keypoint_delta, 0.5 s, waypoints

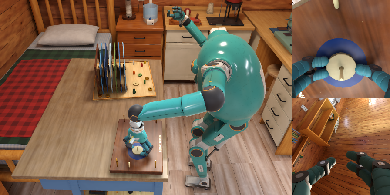R 174 573 1666, -55 -56 -62, 83 -46 -33, 19, tips 0 -19 145, 12 18 147, -12 18 147. L -36 902 736, 0 100 0, -88 0 47, 43, tips 0 32 130, 12 -29 131, -12 -28 131. Base. Camera 1765, 0 62 78, 100 0 0

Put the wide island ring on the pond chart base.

R500500500496502501503498498t500499500i500500500m500500500 L500492500495500502506500497t500503501i500496501m500496501 B500500500
